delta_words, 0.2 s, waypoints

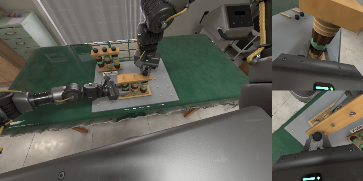R 48 397 365, 0 100 1, -98 0 21, 28. L -63 529 350, 83 41 37, 40 0 -92, 45. Camera 597, 0 84 54, 100 0 0

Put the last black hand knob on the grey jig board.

R down 1 tipnear 1 ccw 17 close 7 L down 3 away 1 tipaway 0 close 10
